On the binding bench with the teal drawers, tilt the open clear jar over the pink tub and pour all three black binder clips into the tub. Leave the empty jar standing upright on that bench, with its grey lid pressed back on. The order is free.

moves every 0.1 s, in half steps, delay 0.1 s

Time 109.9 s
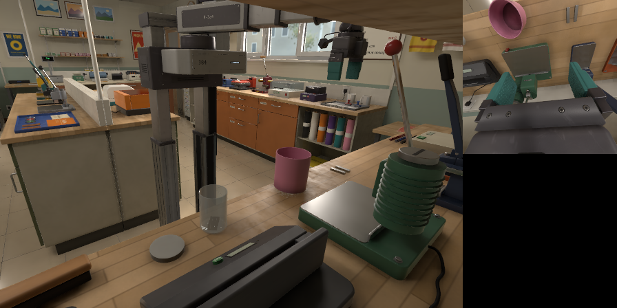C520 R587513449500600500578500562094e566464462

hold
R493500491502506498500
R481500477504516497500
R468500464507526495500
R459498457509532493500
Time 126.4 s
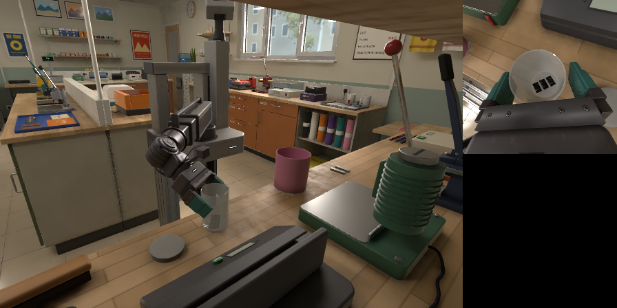C520 R495586388577558473466500406094e459558426

R500500500500500500460
R500500500500500500460
R500500500500500500460
R500500500500500500490
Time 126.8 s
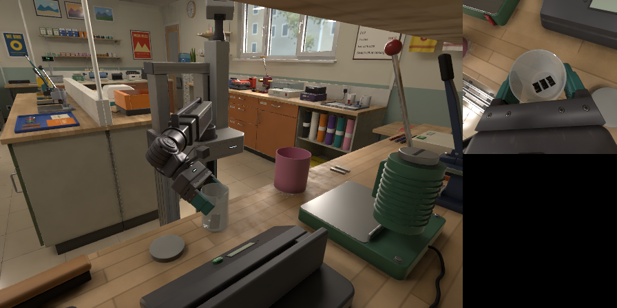C520 R495586388577558473466500406071e459558426

R500500500500500500490
R498494502498500496490
R496482503495500487500
R497470508492498481500
R499460512489496474500
R506450517486494470500
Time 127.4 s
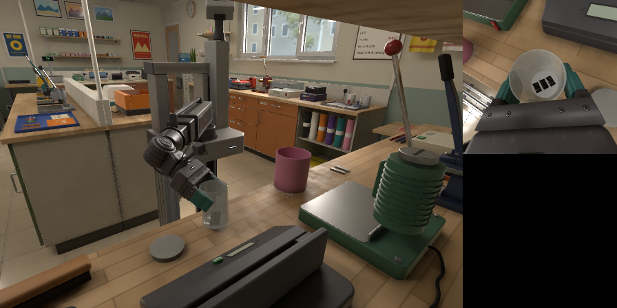C520 R495584388580554472467500406071e457558427

R511444522482492468500
R519442526480490469500
R527442529480488469500
R534442532478486469500
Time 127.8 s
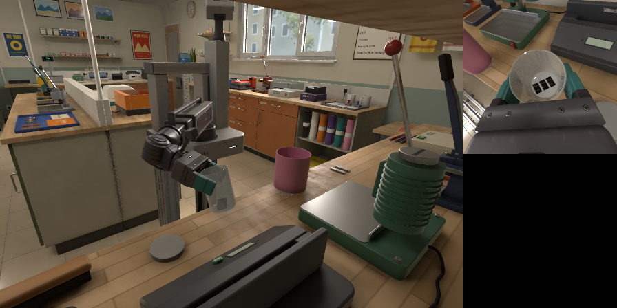C520 R497573393591531471472495404071e455558432

R542442535475484471500
R548446540473484473500
R555448541471484474500
R561452544470484478500
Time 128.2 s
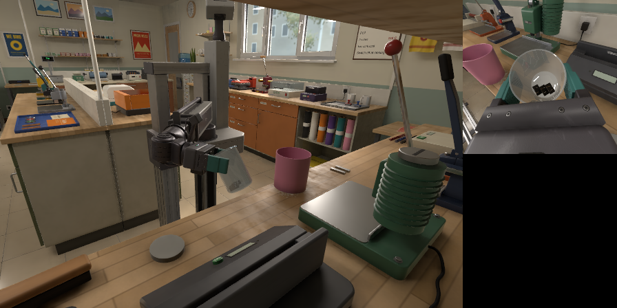C520 R505562400597508478480483404071e459558436

R567456544468484480500
R573462547468484482500
R577468550465486486500
R581478550465486490500
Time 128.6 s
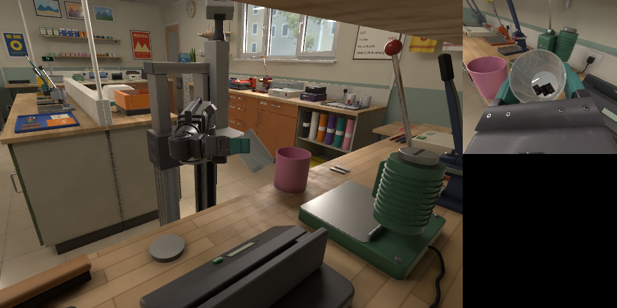C520 R518553409599490489486465407071e469558440

R585488549464486496500
R585496549462486497500
R583498546462488497500
R579500544462490497500
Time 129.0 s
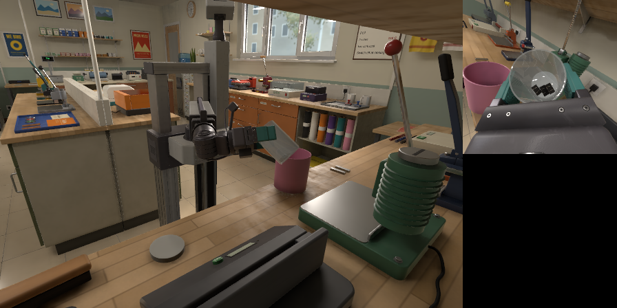C520 R536550419599484502492443418071e482558443

R578500542462490497500
R574500541462490497500
R572500539462490495500
R568500536462492495500
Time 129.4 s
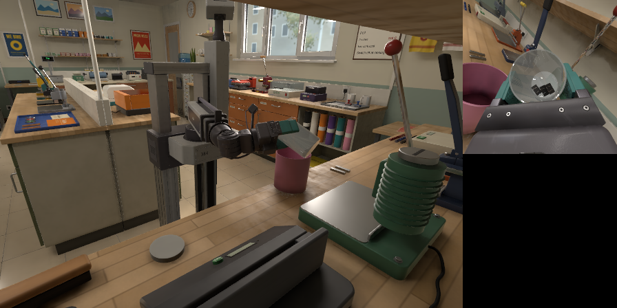C520 R552550428598484513496423436071e495558445

R563500532465492494500
R555500527468492494500
R546502522474494495500
R530502516482496496500
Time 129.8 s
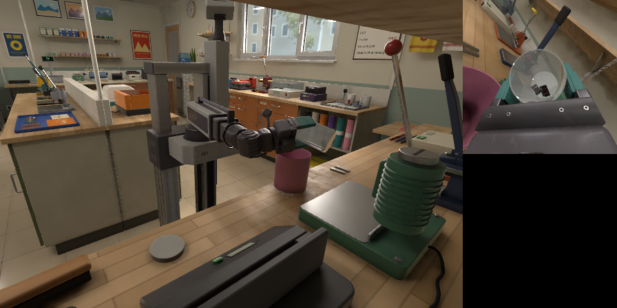C520 R563550434596484521495411455071e506558446

R513500508
R502500500498500500500
R500500500
hold
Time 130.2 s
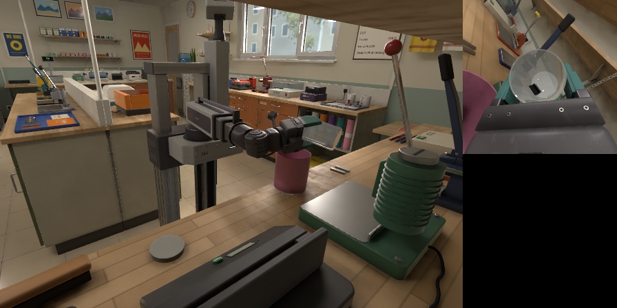C520 R568550437595484525494407464071e510558446

R500500500498500500500
R498500500488502497500
R496500502477504493500
R494500503469506492500
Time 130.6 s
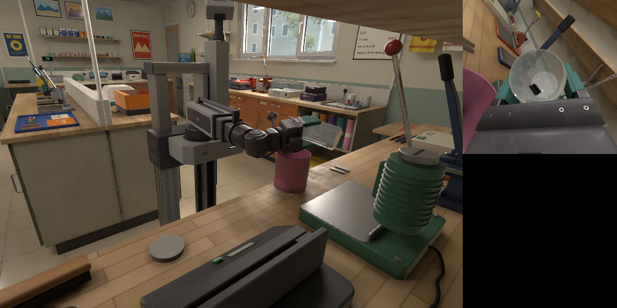C520 R568550437596485525493406467071e510558447

R494500503465506492500
R494500503467506492500
R494500503469506492500
R493500505471504492500
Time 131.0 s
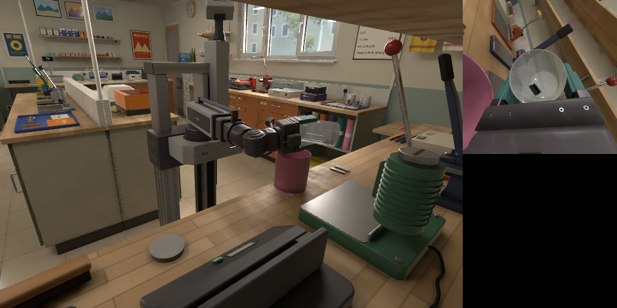C520 R567550438596485525486401493071e508558447

R493500505471504492500
R493500505473504493500
R493500505473504493500
R493500505473504493500
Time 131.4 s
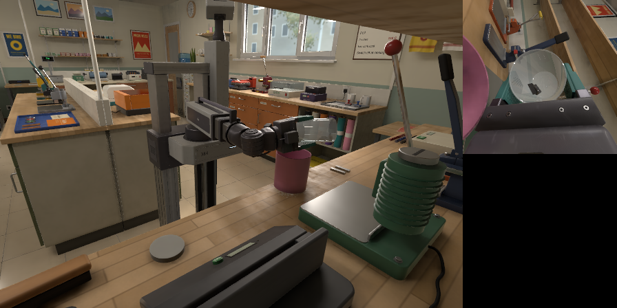C520 R565550439596485525481403514071e507558449

R493500507473504493500
R493500507473504493500
R493500507473504493500
R493500507473504493500
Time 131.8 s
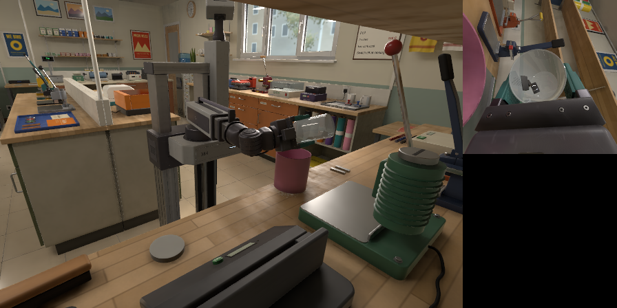C520 R564550440596485525477409534071e506558450

R495500507473504493500
R495500507473504493500
R493500505475504493500
R493500507475506493500
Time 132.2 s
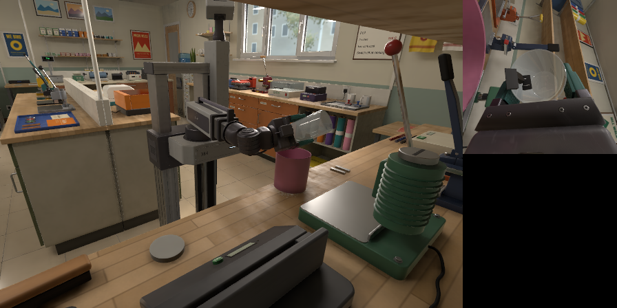C520 R563550442596485525473419552071e505558451

R495500507473506493500
R495500507475504493500
R496500503480502496500
R498500502488502497500
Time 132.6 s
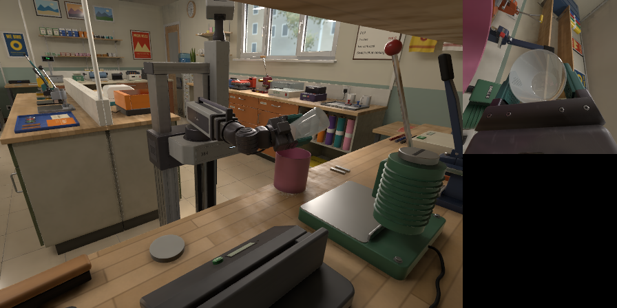C520 R561550443596485525472431566071e504558453

hold
hold
hold
hold
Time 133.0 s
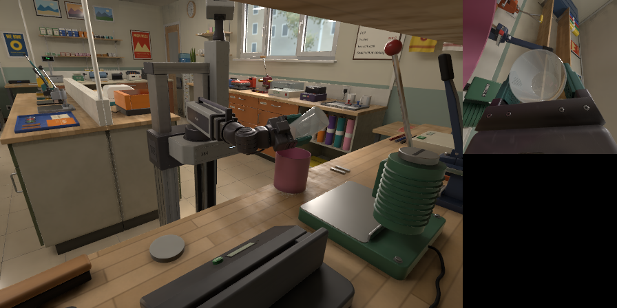C520 R561550443596485525471434569071e503558453

R490500499510500503500
R480500496522500505500
R473500493531500508500
R469500488537500509500
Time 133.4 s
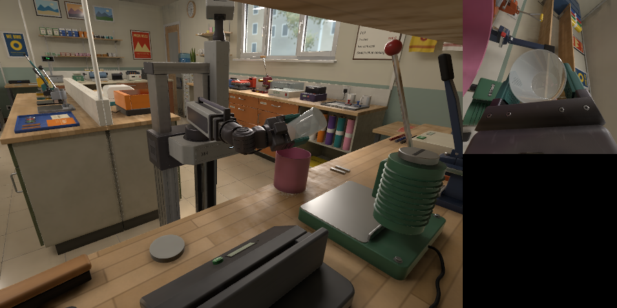C520 R559550442596485523473426562071e502558454

R464498482545502510500
R459498475551502508500
R454498468555502509500
R452500466555502509500
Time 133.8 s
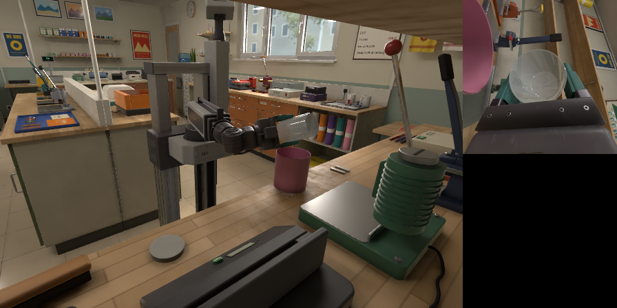C520 R551550438597484517479408534071e495558453

R450500464556502507500
R448500463558502507500
R444500463558504505500
R444498465558504503500
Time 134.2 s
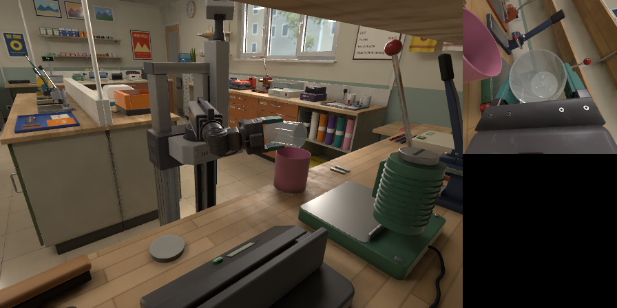C520 R540550431598485509485401494071e487558450

R442498465558504501500
R438500464558506501500
R436502464558506501500
R436504466556506501500
